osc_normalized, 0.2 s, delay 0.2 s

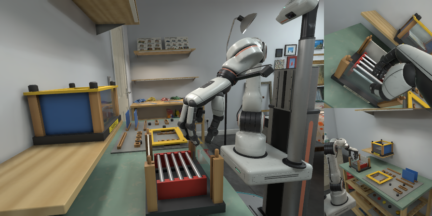R 448 347 154, 8 1 -100, 99 10 8, 23, tips 21 44 176, 33 88 178, 9 89 178, -14 57 94, -30 56 84. Base. Camera 599 813 342, -7 -98 -18, -100 8 -5

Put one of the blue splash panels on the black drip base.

[0.077, -0.197, 0.119, 0.000, 0.000, 0.000, 0.67, 0.000, 0.000, 0.000, 0.000, 0.000, 0.000, 0.000, 0.000, 0.000, 0.000, 0.000, 0.000, 0.000, 0.000, 0.000, 0.000, 0.000, 0.000]
